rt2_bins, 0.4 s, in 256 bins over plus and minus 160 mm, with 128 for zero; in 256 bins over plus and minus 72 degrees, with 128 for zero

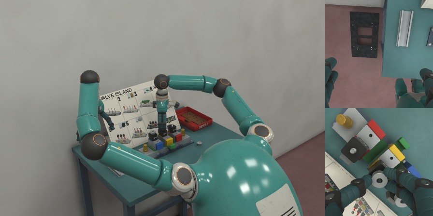R 531 -40 129, 0 1 -100, -76 65 0, 16, tips 0 -18 145, 12 15 146, -12 16 146. L 471 346 261, 0 0 -100, 0 -100 0, 126, tips 0 75 145, 12 -74 147, -12 -74 147. Base. Camera -750 920 1007, 72 -54 -44, -61 -79 -3

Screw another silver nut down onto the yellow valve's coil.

0 129 129 128 127 129 42 252 128 128 128 128 128 128 128 128 128 128 128 128 128 128 128 0 128 128 128 128 128 128 128 128 128 128 128 128
